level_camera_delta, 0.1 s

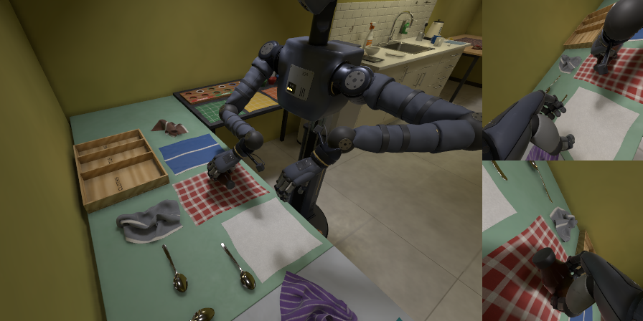R -73 658 744, -24 91 35, -86 -2 -52, 45, tips 15 16 124, 22 74 125, 5 77 125, -13 76 122, -28 71 109. L 168 528 528, 0 100 0, 99 0 14, 44, tips 15 -17 124, 21 -77 125, 4 -76 125, -12 -77 122, -27 -80 110. Base. Camera 732, 1 61 79, 100 -2 0

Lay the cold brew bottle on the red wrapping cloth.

R509520503505498501485t501541487i498476493m500486496r501493498l500500500 L500500500500500500501t500500500i500500500m500500500r500500500l500500500 B500500500
